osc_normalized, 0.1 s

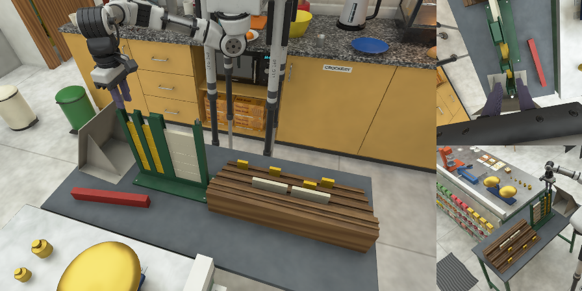R 709 -193 353, 0 0 -100, 100 0 0, 26. Base. Camera 1222 302 803, -65 -27 -71, -32 95 -6

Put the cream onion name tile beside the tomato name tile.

[0.002, 0.038, 0.022, 0.000, 0.000, 0.000, 0.53, 0.000, 0.000, 0.000]
